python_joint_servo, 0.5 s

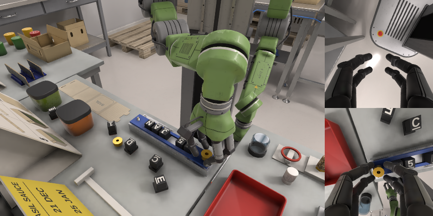R joints -40 15 39 56 56 -143 -146, 465 122 903, 0 0 -100, -47 -88 0, 20, tips 18 -18 146, 18 18 146, -18 18 147, -18 -18 147. L joints -4 -54 30 75 16 -60 42, 127 195 577, 0 0 -100, -93 -36 0, 30, tips 18 23 147, 18 -23 146, -18 -23 146, -18 23 146. Torso joints 729. Base. Camera 802 169 1317, -70 -34 -64, -41 91 -3
right.servo_j([-0.694, 0.265, 0.681, 0.976, 0.974, -2.490, -2.552])
right.gripper.move(0.020)
right.move_thumb(0.018, -0.018, 0.146)
right.move_index(0.018, 0.018, 0.146)
right.move_middle(-0.018, 0.018, 0.147)
right.move_ring(-0.018, -0.018, 0.147)
left.servo_j([-0.071, -0.942, 0.531, 1.308, 0.282, -1.047, 0.726])
left.gripper.move(0.030)
left.move_thumb(0.018, 0.023, 0.147)
left.move_index(0.018, -0.023, 0.146)
left.move_middle(-0.018, -0.023, 0.146)
left.move_ring(-0.018, 0.023, 0.146)
torso.move(0.729)
base.move(0.000, 0.000, 0.000)

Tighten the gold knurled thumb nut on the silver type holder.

right.servo_j([-0.693, 0.265, 0.681, 0.975, 0.974, -2.490, -2.550])
right.gripper.move(0.007)
right.move_thumb(0.018, -0.009, 0.147)
right.move_index(0.018, 0.011, 0.146)
right.move_middle(-0.018, 0.010, 0.147)
right.move_ring(-0.018, -0.010, 0.147)
left.gripper.move(0.031)
left.move_index(0.018, -0.023, 0.147)
left.move_middle(-0.018, -0.023, 0.147)
left.move_ring(-0.018, 0.023, 0.147)
